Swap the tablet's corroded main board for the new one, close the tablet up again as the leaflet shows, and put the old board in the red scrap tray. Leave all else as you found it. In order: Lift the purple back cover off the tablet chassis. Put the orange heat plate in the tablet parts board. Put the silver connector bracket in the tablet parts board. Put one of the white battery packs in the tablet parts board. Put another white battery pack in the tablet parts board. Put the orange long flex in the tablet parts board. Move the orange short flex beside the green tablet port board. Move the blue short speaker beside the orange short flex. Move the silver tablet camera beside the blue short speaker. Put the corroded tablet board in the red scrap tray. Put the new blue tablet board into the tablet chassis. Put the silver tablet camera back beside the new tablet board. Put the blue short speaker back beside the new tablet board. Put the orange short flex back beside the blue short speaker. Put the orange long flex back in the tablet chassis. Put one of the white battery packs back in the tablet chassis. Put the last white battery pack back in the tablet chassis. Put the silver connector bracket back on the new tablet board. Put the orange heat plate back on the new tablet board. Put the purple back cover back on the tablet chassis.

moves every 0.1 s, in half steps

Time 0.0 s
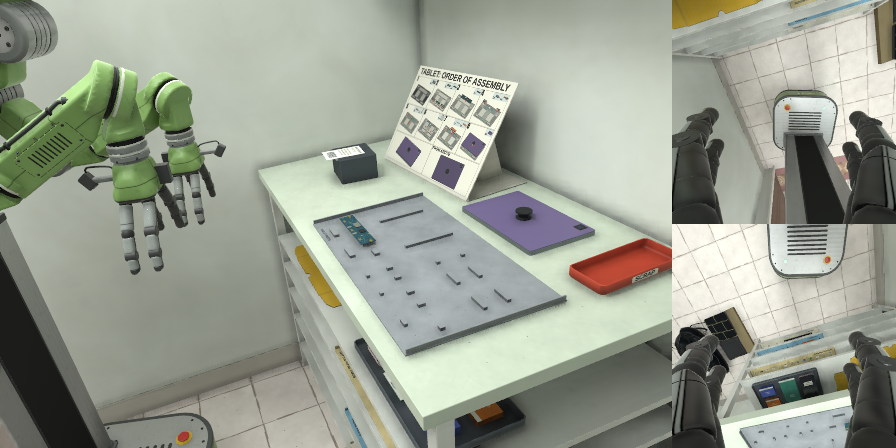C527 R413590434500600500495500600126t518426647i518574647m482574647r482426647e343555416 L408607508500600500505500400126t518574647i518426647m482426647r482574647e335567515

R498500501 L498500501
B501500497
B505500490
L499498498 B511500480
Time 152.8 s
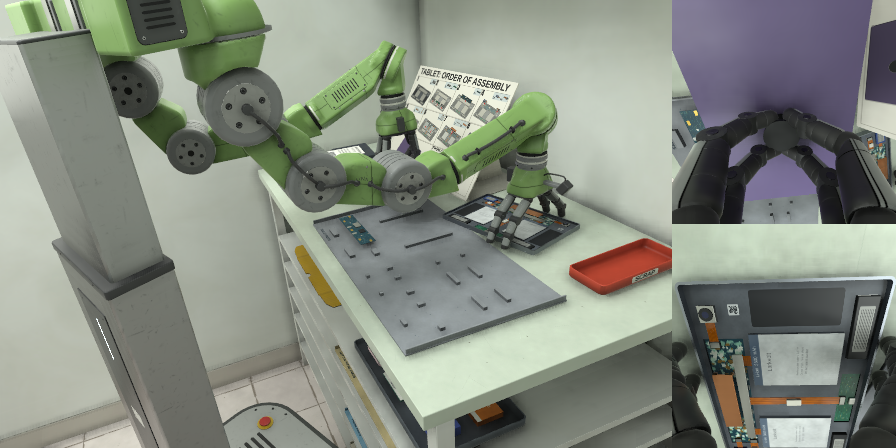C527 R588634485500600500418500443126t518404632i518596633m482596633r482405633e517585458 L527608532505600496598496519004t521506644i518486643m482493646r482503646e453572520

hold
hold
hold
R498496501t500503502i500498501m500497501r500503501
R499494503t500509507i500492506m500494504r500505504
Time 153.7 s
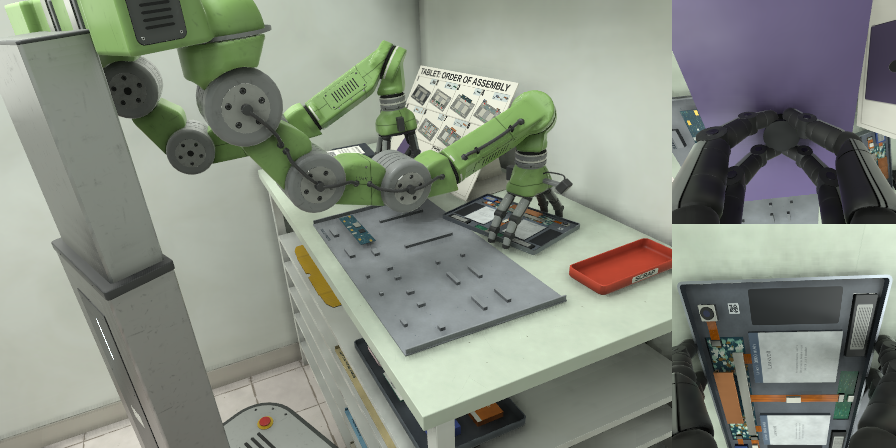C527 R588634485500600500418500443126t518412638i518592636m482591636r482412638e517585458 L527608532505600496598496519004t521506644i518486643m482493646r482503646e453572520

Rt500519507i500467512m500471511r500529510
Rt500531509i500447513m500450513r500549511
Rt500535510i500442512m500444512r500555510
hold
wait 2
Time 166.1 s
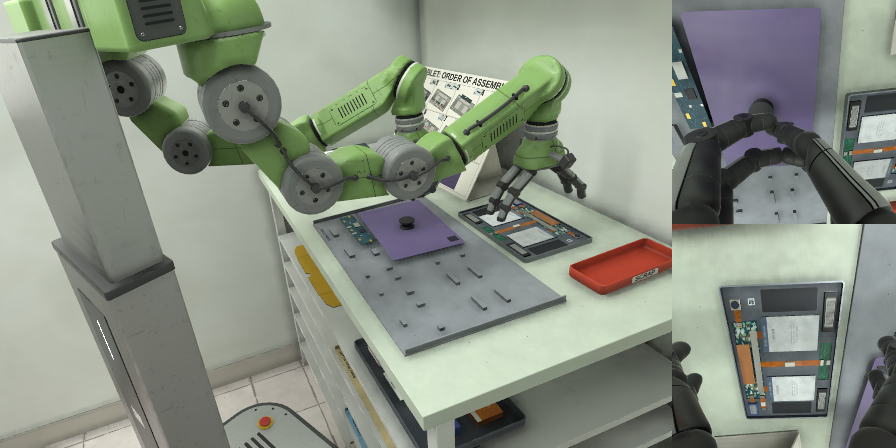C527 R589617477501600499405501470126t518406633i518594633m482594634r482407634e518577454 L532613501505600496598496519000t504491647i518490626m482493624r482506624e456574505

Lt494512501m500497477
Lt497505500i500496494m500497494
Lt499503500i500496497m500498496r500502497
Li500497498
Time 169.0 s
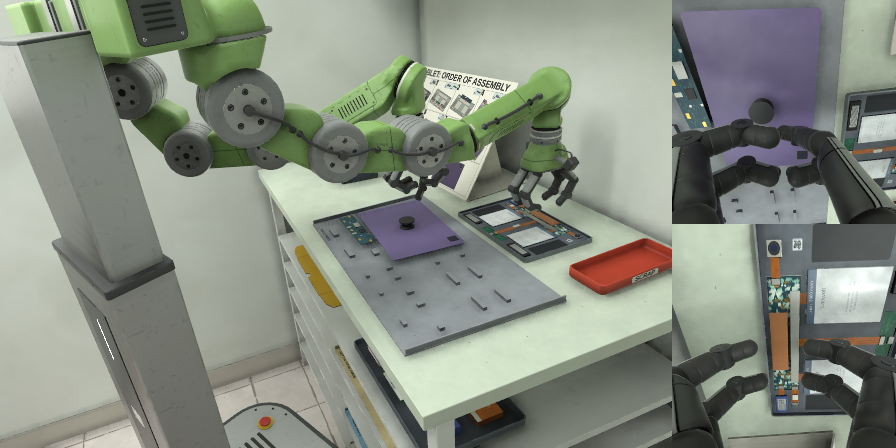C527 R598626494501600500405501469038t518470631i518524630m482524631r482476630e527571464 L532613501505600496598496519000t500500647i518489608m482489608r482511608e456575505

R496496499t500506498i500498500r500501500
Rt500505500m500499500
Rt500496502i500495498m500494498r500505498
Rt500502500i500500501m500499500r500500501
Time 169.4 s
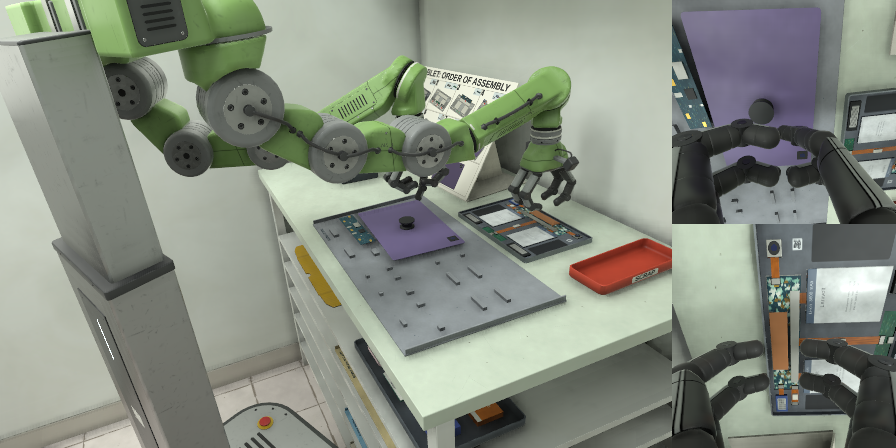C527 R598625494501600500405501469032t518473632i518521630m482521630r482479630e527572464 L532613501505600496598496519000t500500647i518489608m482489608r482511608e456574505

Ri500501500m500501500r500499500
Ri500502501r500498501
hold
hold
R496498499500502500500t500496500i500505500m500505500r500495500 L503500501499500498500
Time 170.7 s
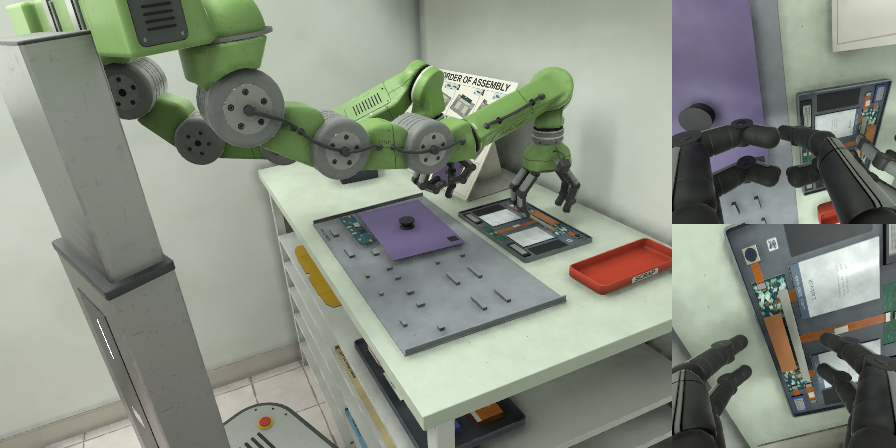C527 R599626495501600499400501496072t518456647i518544647m482544647r482456647e528570465 L551615504521598499596480518000t500500647i518489608m482489608r482511608e463573506

R502498499500538500500 L564510513504500482500
R502498499500538500500 L562512514501498480500
R502498499499536498500 L560514514501498480500
R500498500499536498500 L557522511503500480500
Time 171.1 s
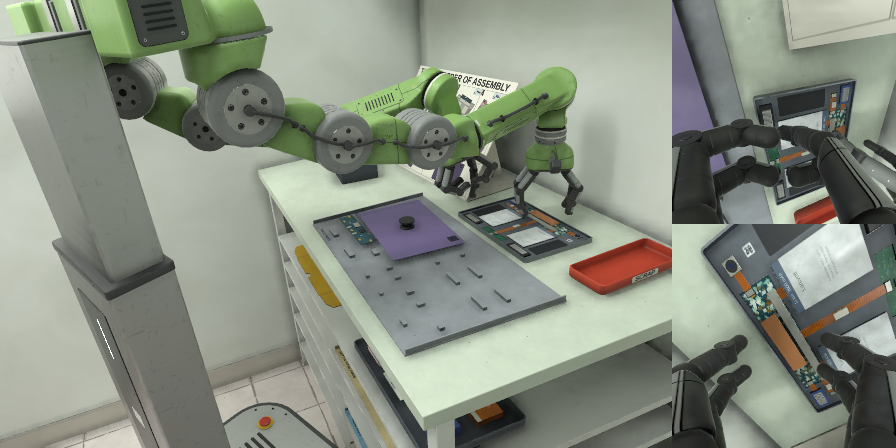C527 R601626495501600499403501523072t518456647i518544647m482544647r482456647e529569465 L565618507531595501593469518000t500500647i518489608m482489608r482511608e468567507

R500500500502536499500 L554530508503500480500
R499498498502538499500 L545534507504500482500
R499498498500538500500 L534530507503500484500
R499498498500536500500 L516524503502500487500
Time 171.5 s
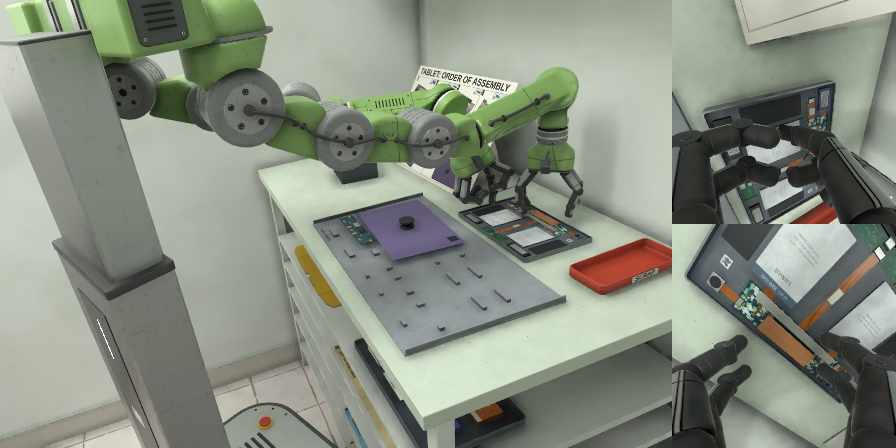C527 R602626495501600499412501548072t518456647i518544647m482544647r482456647e530568465 L576625509542591503589458517000t500500647i518489608m482489608r482511608e473557507

R500496500500536500500 L501516504e494522502
R500496500500536500500 L492510503501500496500e492538501
R500496500500538500500
R502496499501538497500
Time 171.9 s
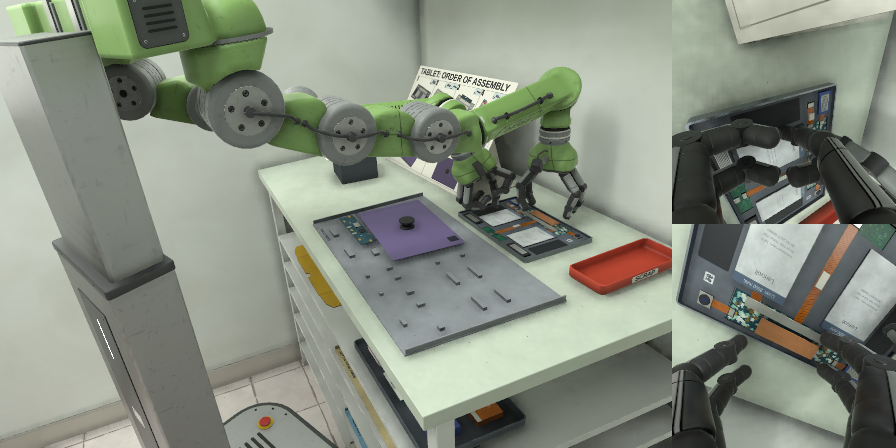C527 R603626496500600499428500570072t518456647i518544647m482544647r482456647e531565465 L577628509545589503588455517000t500500647i518489608m482489608r482511608e472561507

R499500496499536498500
R501498497500536500500
R500498500500536500500
R500496500502534499500
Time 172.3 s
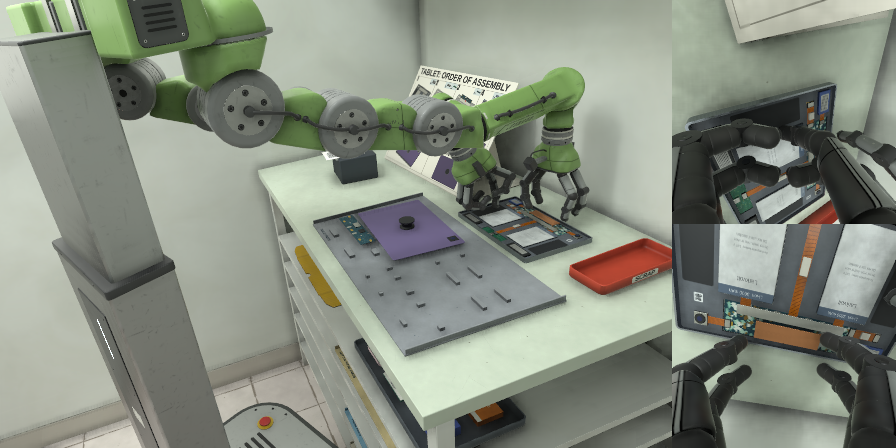C527 R605627495500600499449501586072t518456647i518544647m482544647r482456647e533563466 L577628509545589503588455517000t500500647i518489608m482489608r482511608e472561507

R497498499499530498500
R497496499499524498500
R496498499500518500500
R495498498502512499500
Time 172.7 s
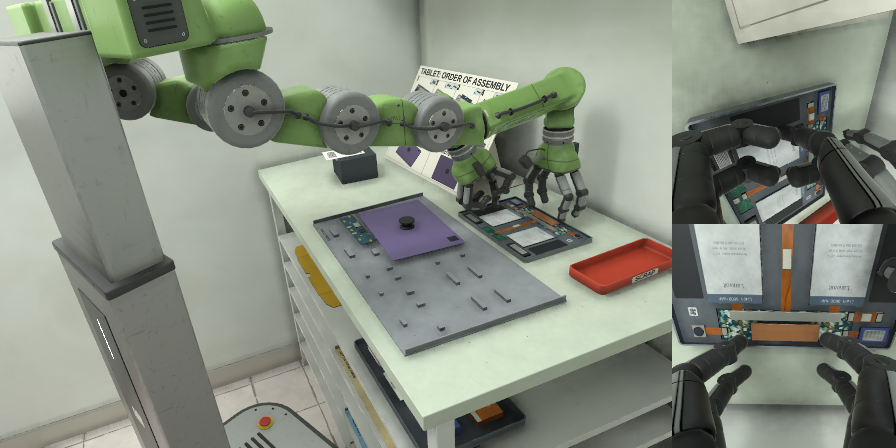C527 R605627496500600499465501594072t518456647i518544647m482544647r482456647e533561466 L577628509545589503588455517000t500500647i518489608m482489608r482511608e472561507

R495496498502508499500
hold
hold
R493496498
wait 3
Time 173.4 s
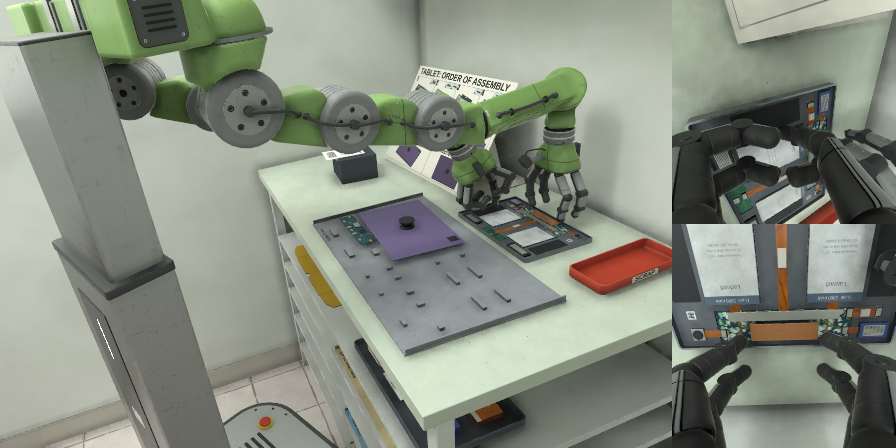C527 R606627496500600500469500595072t518456647i518544647m482544647r482456647e533561466 L577628509545589503588455517000t500500647i518489608m482489608r482511608e472561507

R492496496
R490496497
R490496497
hold
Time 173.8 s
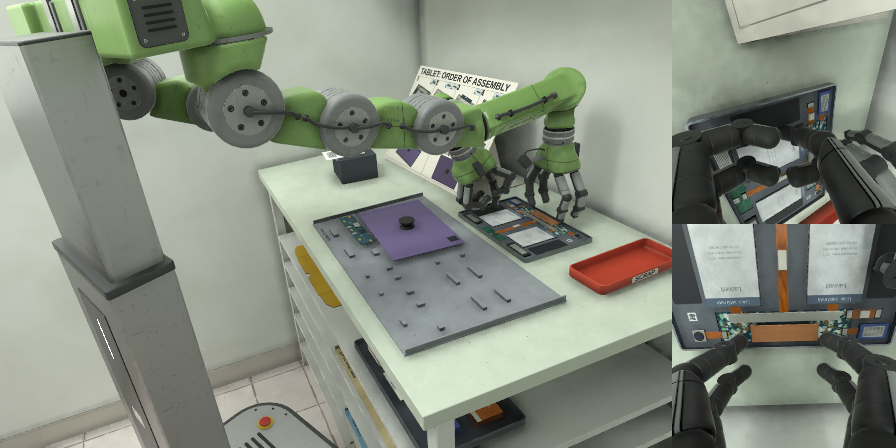C527 R605627495500600500469500595072t518456647i518544647m482544647r482456647e533563465 L577628509545589503588455517000t500500647i518489608m482489608r482511608e472561507

hold
R493496498
L494498500
L494500500
L493500498
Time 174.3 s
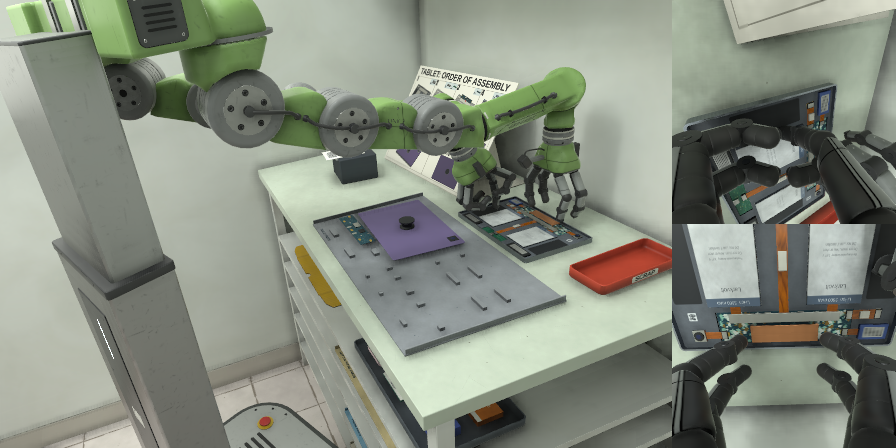C527 R605627495500600500469500595072t518456647i518544647m482544647r482456647e533563465 L577628509545589503588455517000t500500647i518489608m482489608r482511608e473558507

L491502499
L491502499
L489502500
L491500499
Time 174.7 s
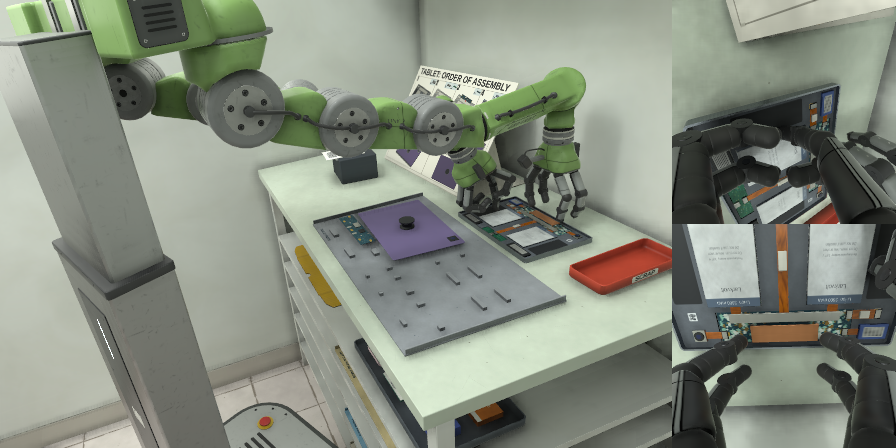C527 R605627495500600500469500595072t518456647i518544647m482544647r482456647e533563465 L577629509545589503588455517000t500500647i518489608m482489608r482511608e473557507

L491500499e501494502
L492496501
Le498506501
hold
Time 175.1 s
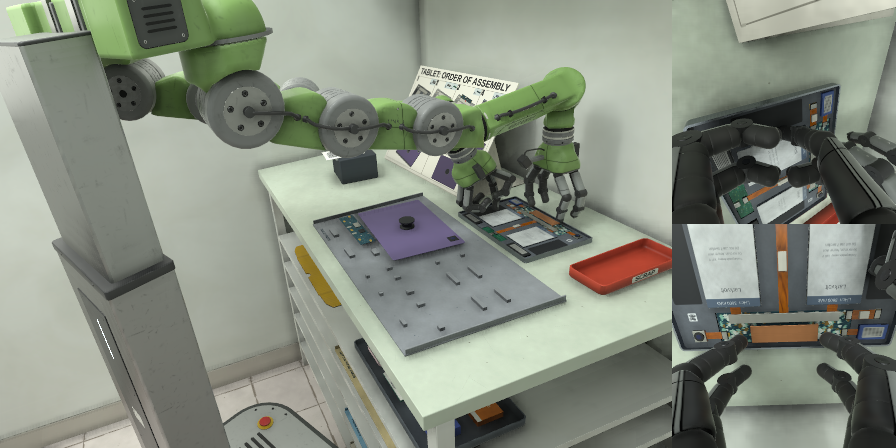C527 R605627495500600500469500595072t518456647i518544647m482544647r482456647e533563465 L577629509545589503588455517000t500500647i518489608m482489608r482511608e473557507

hold
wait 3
L491500499
L489506500
L489508500
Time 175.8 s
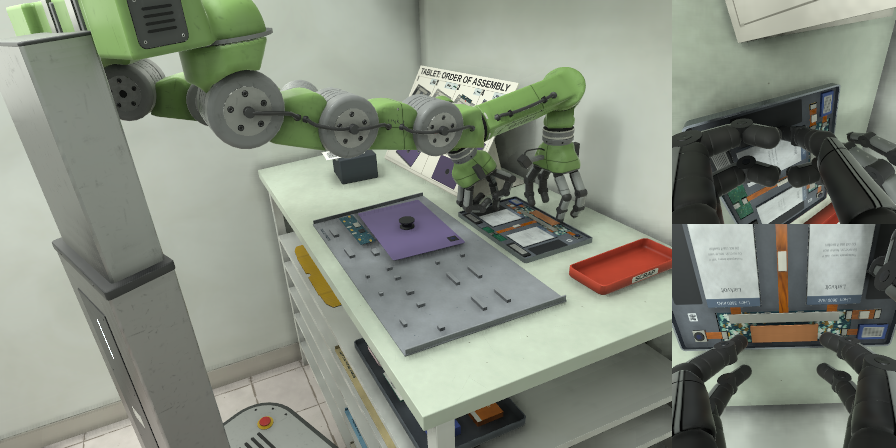C527 R605627495500600500469500595072t518456647i518544647m482544647r482456647e533563465 L577629509546589503587454517000t500500647i518489608m482489608r482511608e473557507

L489510500
hold
hold
R496502499
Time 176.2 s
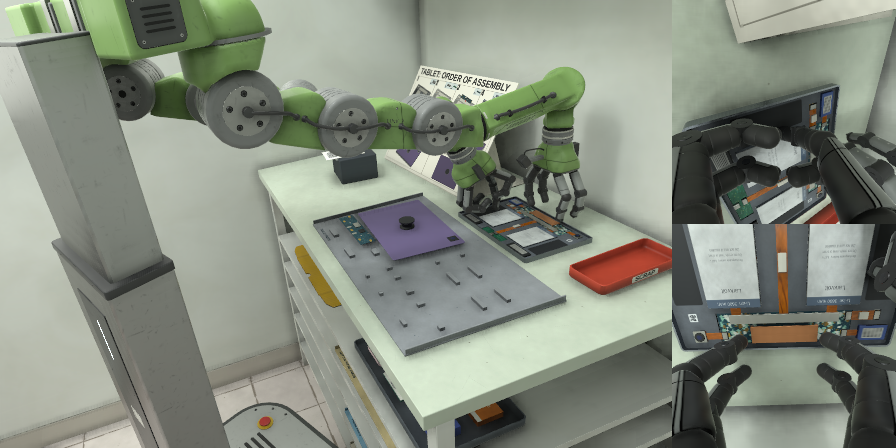C527 R605627495501600500469500595072t518456647i518544647m482544647r482456647e533563465 L577629509546589503587454517000t500500647i518489608m482489608r482511608e473557507

R496504499
R496506499
R496506499
R495506498
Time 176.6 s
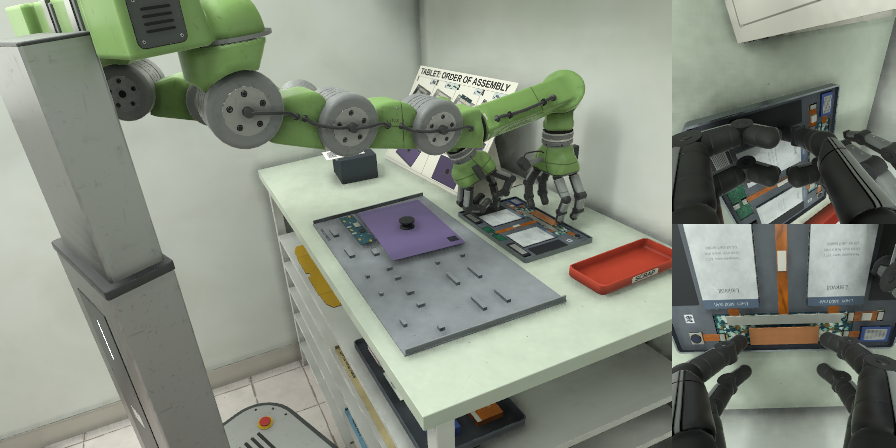C527 R605628496500600500469500595072t518456647i518544647m482544647r482456647e533563466 L577629509546589503587454517000t500500647i518489608m482489608r482511608e473557507

R495506498 Lt501500500
hold
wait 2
Lt501500501
R496498499
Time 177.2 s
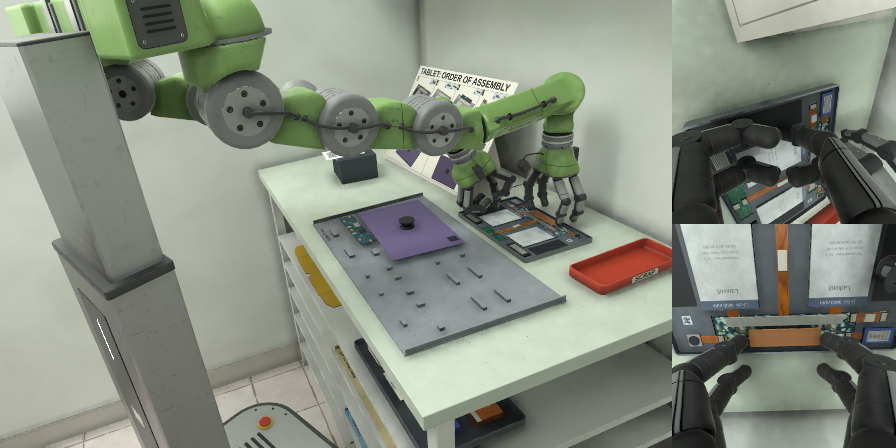C527 R605629495500600500469500595072t518456647i518544647m482544647r482456647e533563465 L577629509546589503587454517000t500500646i518489608m482489608r482511608e473557507

hold
R498498501
hold
R496498499
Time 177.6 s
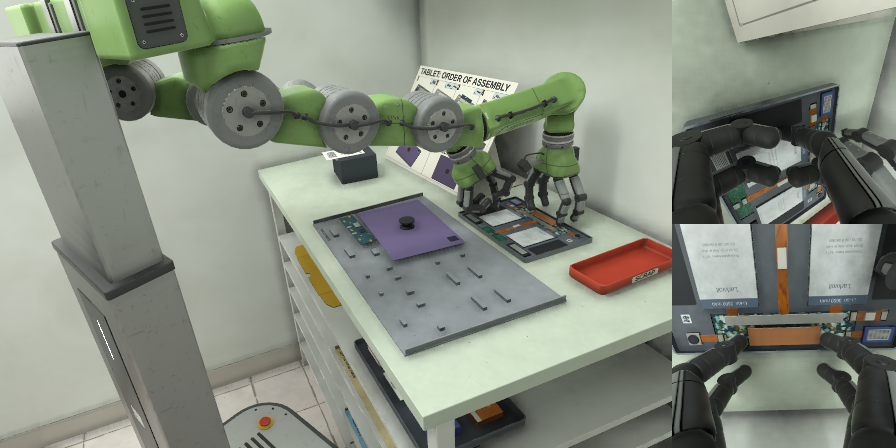C527 R605629496500600500469500595072t518456647i518544647m482544647r482456647e533561466 L577629509546589503587454517000t500500647i518489608m482489608r482511608e473557507

hold
hold
R493498498
R491498499
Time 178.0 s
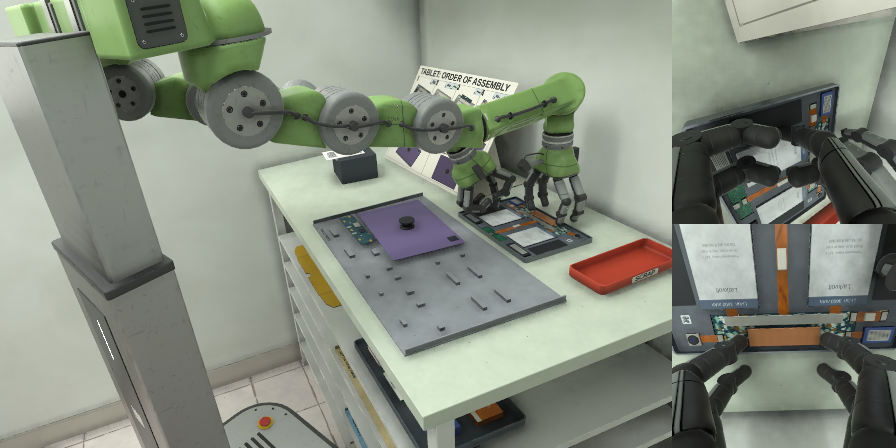C527 R605629495501600500469500595072t518456647i518544647m482544647r482456647e533563466 L577629509546589503587454517000t500500647i518489608m482489608r482511608e473557507

Lt501500501
hold
hold
Rt500505493i500495494m500495493r500505494
hold
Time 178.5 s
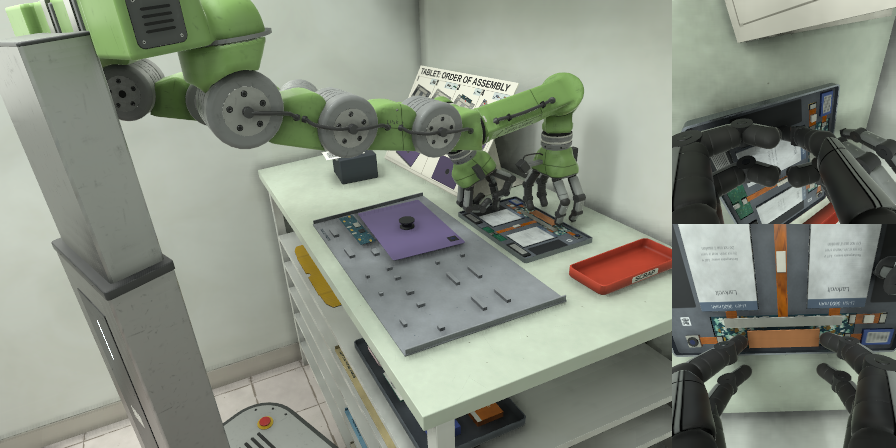C527 R604629496501600500469500595069t518457645i518543646m482542646r482457646e532564465 L577629509546589503587454517000t500500647i518489608m482489608r482511608e473557507

Rt500505493i500496493m500496493r500505493
Rt500504494i500496493m500497493r500504493
Ri500496494m500497495r500504494
Rt500502497m500498496
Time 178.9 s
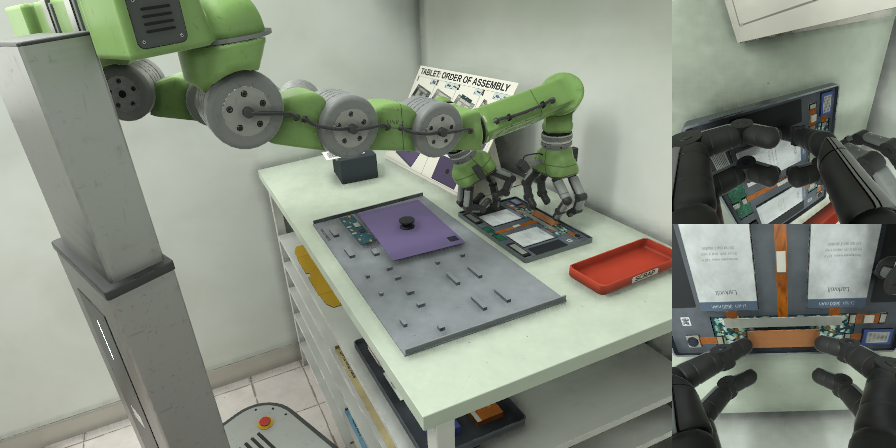C527 R604629496500600500469500595056t518464636i518536637m482536636r482464637e532564465 L577629509546589503587454517000t500500647i518489608m482489608r482511608e473557507

Rt500501502i500498500m500497500r500502500
Rt500504502i500492499m500491498r500508499
Rt500501499i500500499m500500499r500500499
Rt500502499i500496498m500496498r500504498 Lt501501501
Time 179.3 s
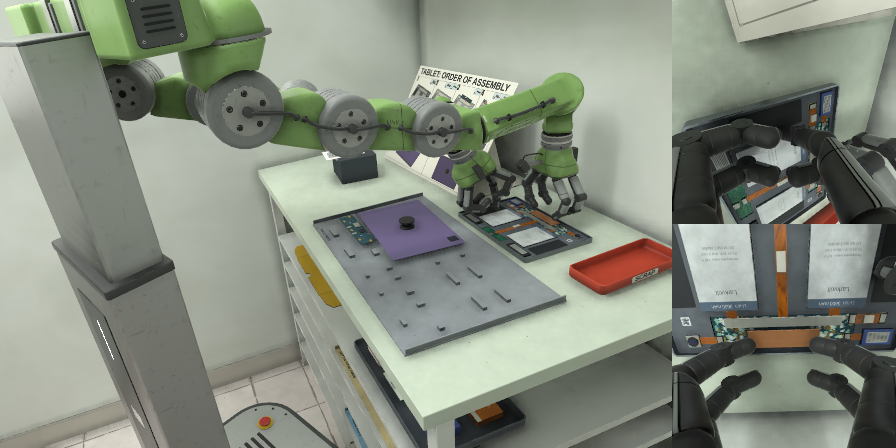C527 R604629496500600500469500595048t518467637i518531635m482530634r482469635e532564465 L577629509546589503587454517000t500500647i518489608m482489608r482511608e473557507

Rt500498498i500504499m500505500r500496499
Ri500503500r500497500
hold
hold
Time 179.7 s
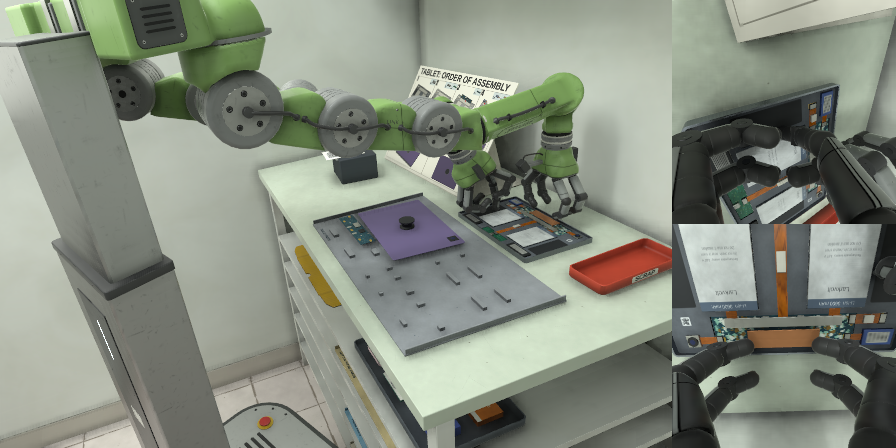C527 R604629496500600500469500595053t518465635i518534635m482535634r482466635e532564465 L577629509546589503587454517000t500500647i518489608m482489608r482511608e473557507

hold
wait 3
R495492498
R495486498
R496484499
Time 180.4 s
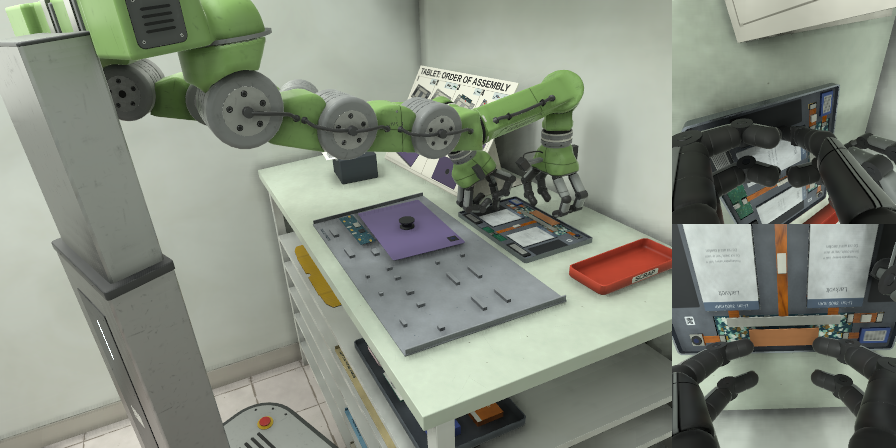C527 R604627495501600500469500595053t518465635i518534635m482535634r482466635e532564465 L577629509546589503587454517000t500500647i518489608m482489608r482511608e473557507

R496486499
R496490499
hold
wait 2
Rt500496503i500506504m500505504r500494504
